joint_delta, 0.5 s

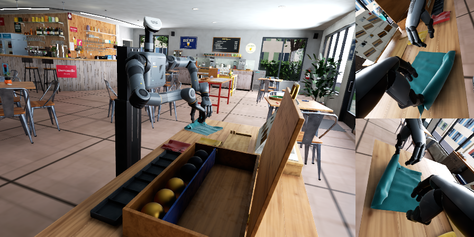R joints 31 48 -61 126 37 -58 27, 436 -5 87, -6 2 -100, 61 79 -2, 33, tips 17 22 124, 26 72 124, 6 72 124, -15 72 121. L joints 55 88 -89 133 57 -24 20, 436 180 92, -6 -1 -100, -62 78 3, 45, tips 17 -16 123, 26 -78 124, 6 -78 125, -15 -78 121. Torso joints 682. Base. Camera 848 -1445 495, -34 90 -26, 93 37 6

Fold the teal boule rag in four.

R490429515447367423657503t500499500i500501500m500501500r500501500 L423439585464300410782510t500506500i500495500m500495500r500495500 B500500500
